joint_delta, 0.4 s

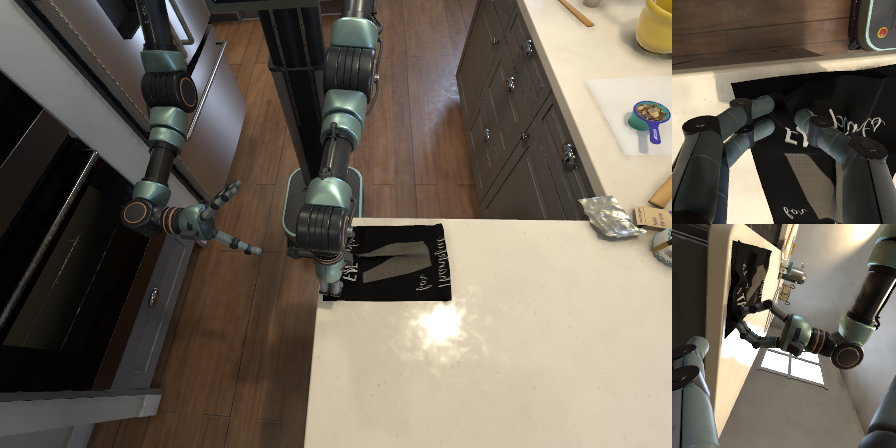R joints 30 1 51 86 -88 -119, 575 -12 1030, 3 100 -8, -33 9 94, 126, tips 0 -78 144, 12 104 128, -12 103 128. L joints 50 -6 39 -4 -90 -3, 651 172 946, -1 0 -100, -99 14 1, 18, tips 0 18 145, 12 -17 146, -12 -16 146. Torso joints 842. Camera 859 242 1586, -47 -11 -88, -6 99 -9

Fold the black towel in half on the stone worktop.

Rt500500501i500500500m500500500 L484501526500489487494t500496499i500504499m500503499
